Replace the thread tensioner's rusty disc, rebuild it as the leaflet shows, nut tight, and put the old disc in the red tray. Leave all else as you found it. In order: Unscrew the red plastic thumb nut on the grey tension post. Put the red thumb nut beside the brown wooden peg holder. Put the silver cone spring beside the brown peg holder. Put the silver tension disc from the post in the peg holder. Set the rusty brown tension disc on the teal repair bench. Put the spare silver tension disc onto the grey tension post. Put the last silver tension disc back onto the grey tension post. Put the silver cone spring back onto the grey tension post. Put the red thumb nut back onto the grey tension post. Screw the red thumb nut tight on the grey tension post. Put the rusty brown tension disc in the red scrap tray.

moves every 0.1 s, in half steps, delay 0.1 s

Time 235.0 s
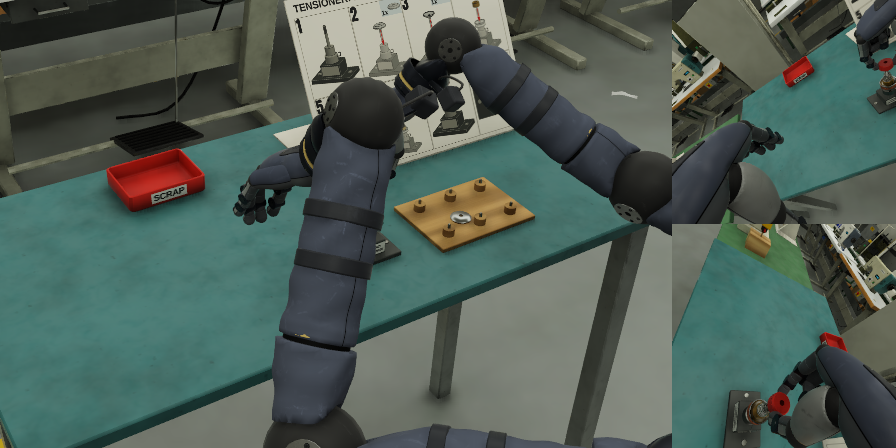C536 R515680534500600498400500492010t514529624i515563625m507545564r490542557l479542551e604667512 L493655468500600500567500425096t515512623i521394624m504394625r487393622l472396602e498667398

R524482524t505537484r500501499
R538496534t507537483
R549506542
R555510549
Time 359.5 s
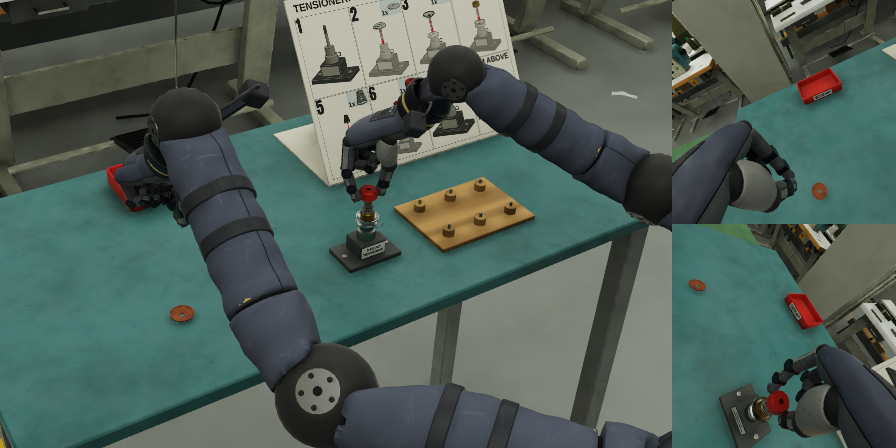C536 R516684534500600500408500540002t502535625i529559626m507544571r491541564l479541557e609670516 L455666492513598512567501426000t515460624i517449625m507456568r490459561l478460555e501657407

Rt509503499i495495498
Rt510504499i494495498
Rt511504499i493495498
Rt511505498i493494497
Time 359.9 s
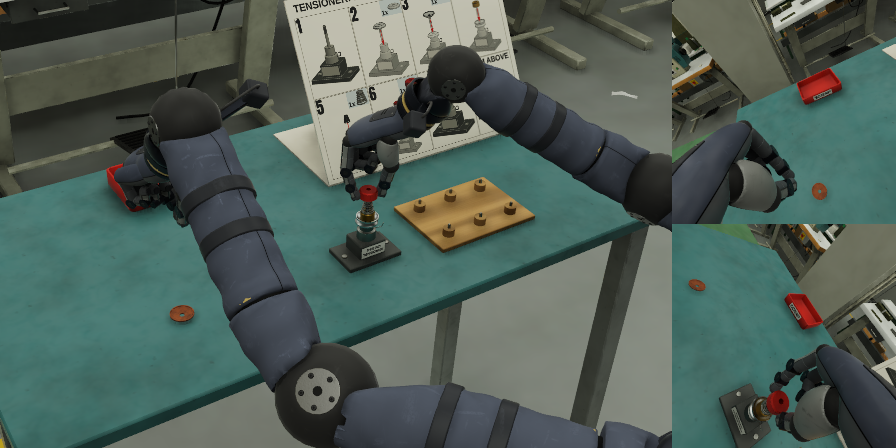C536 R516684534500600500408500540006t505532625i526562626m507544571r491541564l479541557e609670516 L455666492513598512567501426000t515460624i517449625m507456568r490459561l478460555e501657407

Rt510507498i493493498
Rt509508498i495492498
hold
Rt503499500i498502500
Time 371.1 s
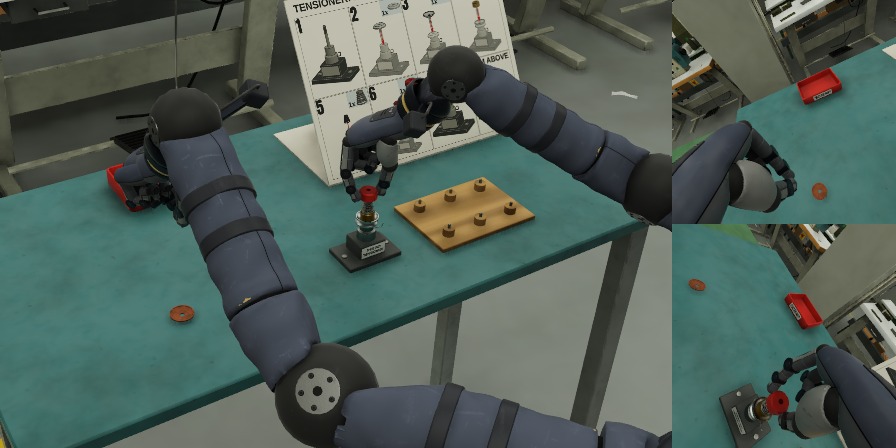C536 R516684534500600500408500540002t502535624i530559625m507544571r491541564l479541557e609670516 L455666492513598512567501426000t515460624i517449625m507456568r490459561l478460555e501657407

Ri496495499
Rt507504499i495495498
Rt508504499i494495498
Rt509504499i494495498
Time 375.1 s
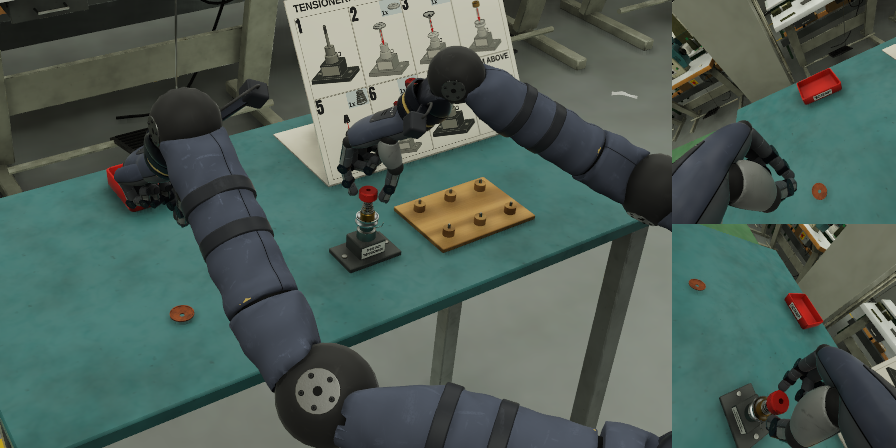C536 R516684534500600500408500540018t515524625i516570626m506544574r490540566l479540559e609670516 L455666492513598512567501426000t515460624i517449625m507456568r490459561l478460555e501657407

Lm500500497r500499498
R500500497 Lt501494499i501504499r500499498
Lt501494499i500501500m500500502r500500501l500501501
R500500500 Lt501494499m500500504r500501503l500501503
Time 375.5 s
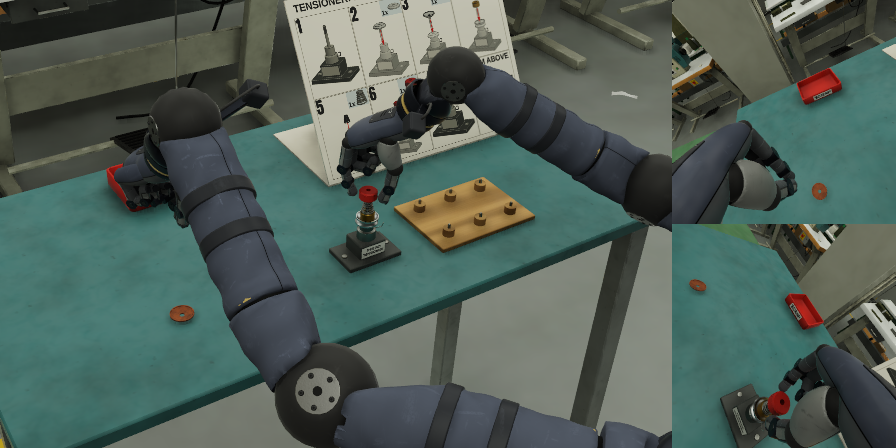C536 R515684534500600500408500540018t515524625i516570626m506544574r490540566l479539560e609670516 L455666492513598512567501426000t515461625i517450625m507456566r490458559l479459553e501657407

Li501503499m500500505r500501504l500501504
Lt501495498i501504499l500500502
Li501503499m500500501
Lt500496498i500502499l501500500
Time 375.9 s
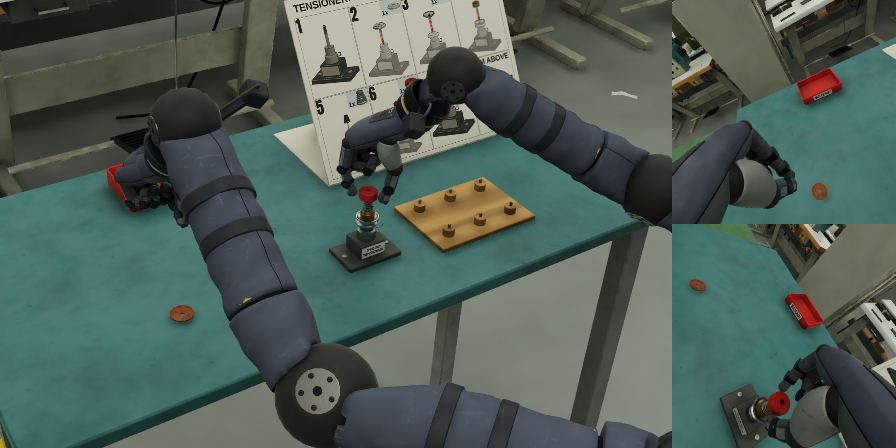C536 R515684534500600500408500540018t515524625i516570626m506544574r490540566l479539560e609670516 L455666492513598512567501426000t515460625i517449626m507456571r490459563l478460557e501657407

Rt500506500i499493500 Lt500495499i500503499
Lt501496499i500502499m500500501
Rt500506499i500492499 Lt501495499i500501500r500500501l500500501
Rt500502499i500496499 Lt501496499i499500500m500500502r500501502l500500502
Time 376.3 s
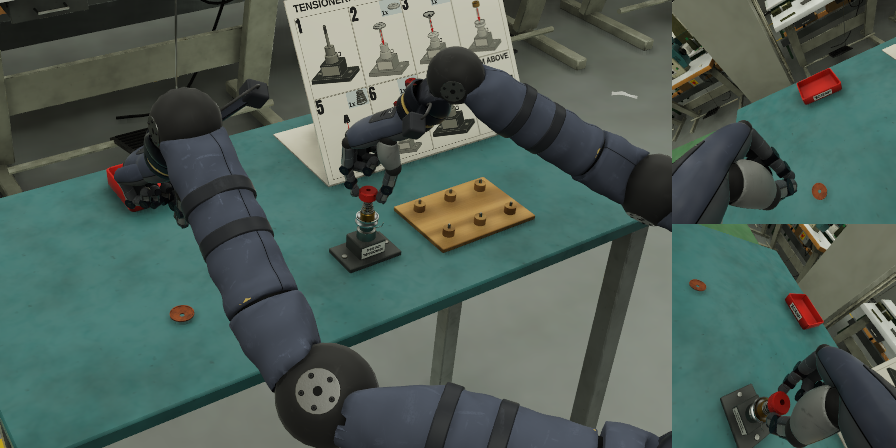C536 R515684534500600500408500540013t515527625i515565626m506544574r490540566l479539560e609670516 L455666492513598512567501426000t514461625i517450625m507456571r490459563l479460557e501657407

Rt500506498i501492498m500500499r500500499l500500499 Lt501495499i500501500m500500502
Rt501511498i502488497m500500497r500500497l500500497 Lt501489497i501508497m500500499r500500499l500500499
Rt501513497i502486496 Lt501490497m500500497r500500497l500500498
Rt501513497i502487496m500500497r500500497l501500497 Ll500500498
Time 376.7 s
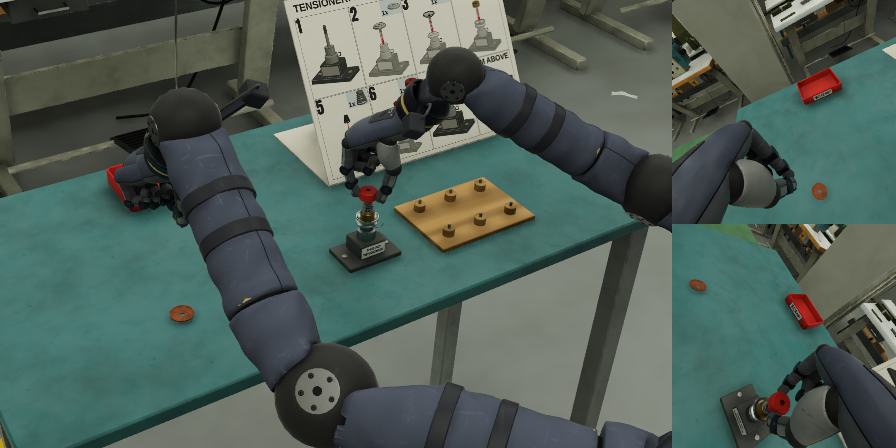C536 R515684534500600500408500540011t515528625i515564626m506544572r490540564l479539558e609670516 L455666492513598512567501426000t514459625i517448626m507456572r490460564l479460558e501657407

Rm500500497r500500497l501501498 Lm500500497r500500497l501499498
Rm500500497l501501498 Lm500500497r500500497l501499498
Rm500500497r500500497l500500498 Lm500500497l500499498
Lm500500497r500499498l500500498
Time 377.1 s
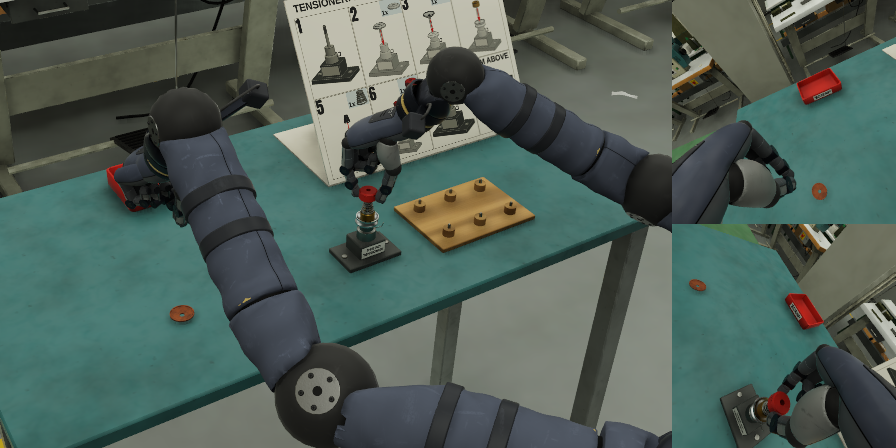C536 R515684534500600500408500540011t515528625i515563626m506544569r490540561l479540555e609670516 L455666492513598512567501426000t514458625i517448626m507456568r490460560l479459555e501657407

Rm500500497r500500497l500500498 Ll500500498
Lm500499498r500499499
Rm500500497r499501498l500501498 Lr499499499l500499499
hold
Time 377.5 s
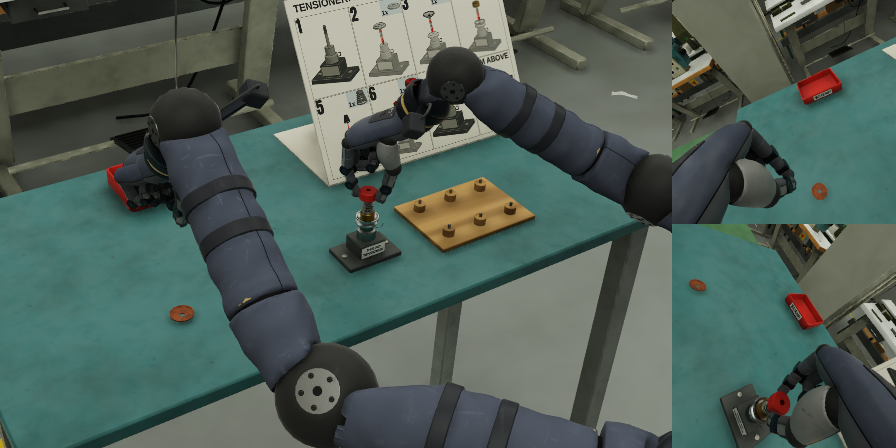C536 R515684534500600500408500540011t515528625i515563626m506544565r490541558l479540552e609670516 L455666492513598512567501426000t514458625i517448626m507455565r490459558l479459553e501657407

Rm500501498r500501499 Lr500499499
Lr500499499
Rr500501499l500501499
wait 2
Rt501509498i501491498m500500501r500500501l500500501
Rt500498500i500502500m500500502r500499502l500499502
Rt499495500i501505500m500500503r500499503
Rt495496500i505503500l501499502
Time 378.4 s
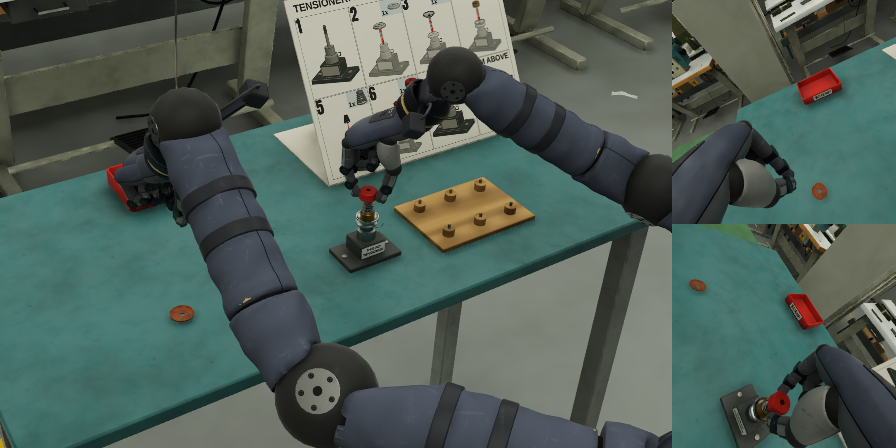C536 R515684534500600500408500540014t515527625i515565626m506545564r490541558l478541552e609670516 L455666492513598512567501426000t514458625i517448626m507455565r490457557l478458552e501657407

Rt489500500i511499500m500500502r500500502
Rt486506500i514494500m500500502r500500502l501500502
Rt488508500i511493500
Rt496509500i503492499m500500502
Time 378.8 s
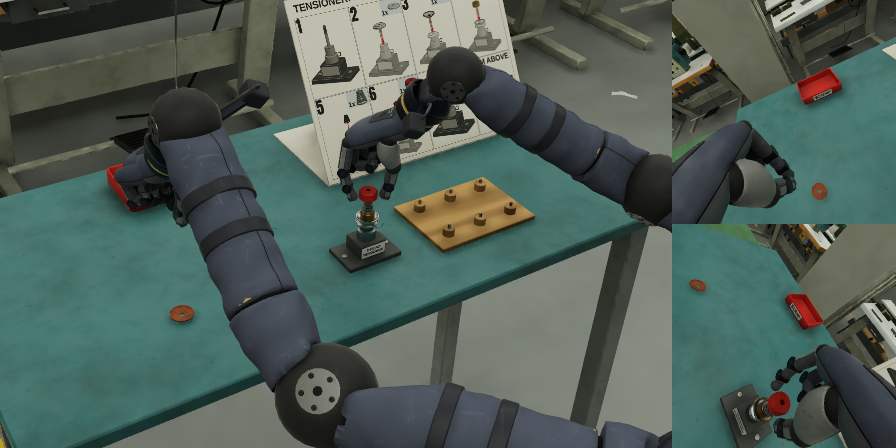C536 R515684534500600500408500540013t502527625i529564626m506545567r490541561l479541555e609670516 L455666492513598512567501426000t514458625i517448626m507455565r490457557l478458552e501657407

Rt505511500i496490498r500500501
Rt510513499i493487497l500500501
Rt511508499i494491497r500500501
Rt511507499
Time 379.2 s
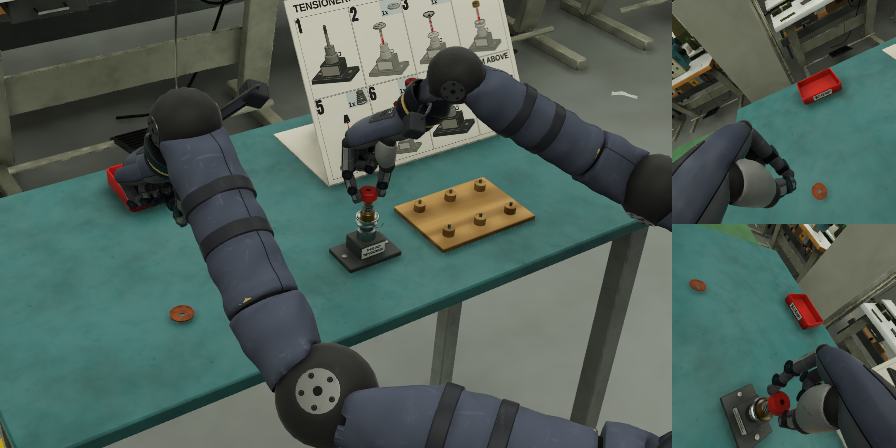C536 R515684534500600500408500540002t501534625i529557626m506545569r490541562l479541556e609670516 L455666492513598512567501426000t514458625i517448626m507455565r490457557l478458552e501657407

Rt511507499i494492497m500500501
Rt511508498i494491496
Rt512509497i494491496r500500501
Rt512510497i494490496
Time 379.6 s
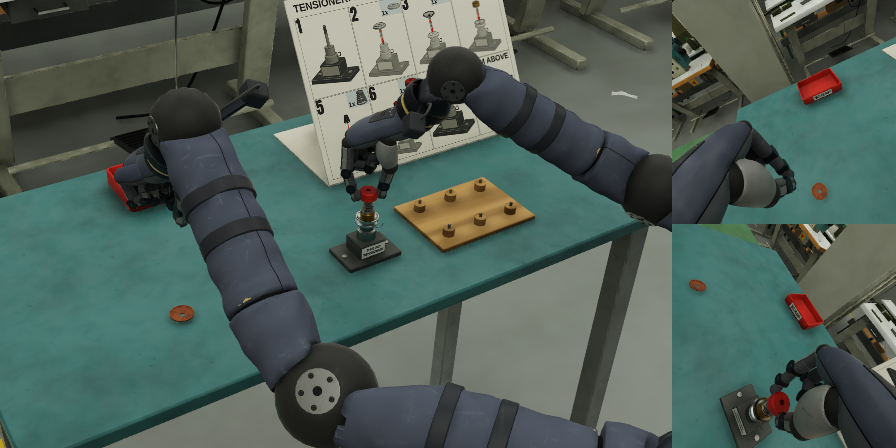C536 R515684534500600500408500540007t505531625i525560626m506545570r490541562l479541556e609670516 L455666492513598512567501426000t514458625i517448626m507455565r490457557l478458552e501657407

Rt512511497i494489496
Rt511513496i495489496
Ri497488496
Rt504500500i497501500
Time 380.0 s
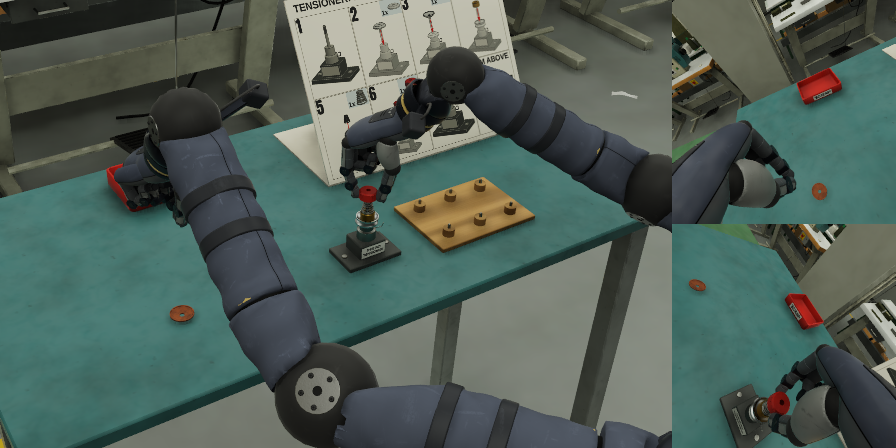C536 R515684534500600500408500540011t514528625i517563626m506545570r490541563l479541556e609670516 L455666492513598512567501426000t514458625i517448626m507455565r490457557l478458552e501657407

Rt502497500i498503500
Rt502496500i499504500
Rt498497499i502503499
Rt490499500i508501500
